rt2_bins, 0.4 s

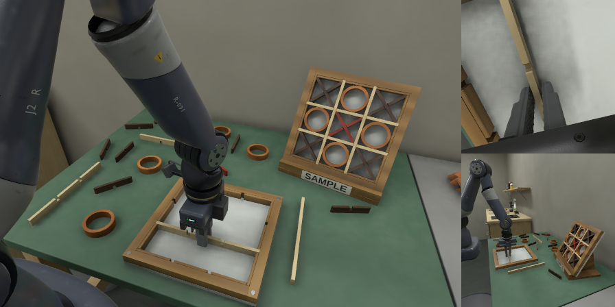R 359 -141 23, -1 1 -100, 100 1 -1, 13. Base. Camera -3 -307 506, 78 25 -57, 32 -95 2

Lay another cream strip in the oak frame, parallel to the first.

0 129 139 161 128 128 139 191 128 128 128
